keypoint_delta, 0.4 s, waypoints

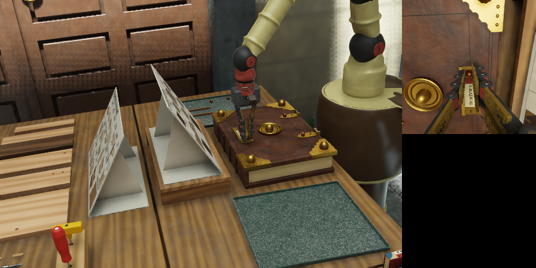R 108 744 1405, 0 100 0, -97 0 -22, 12. Base. Camera 1720, -3 46 89, 100 7 0

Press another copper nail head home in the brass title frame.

R500502500489499498512499503 B500500500
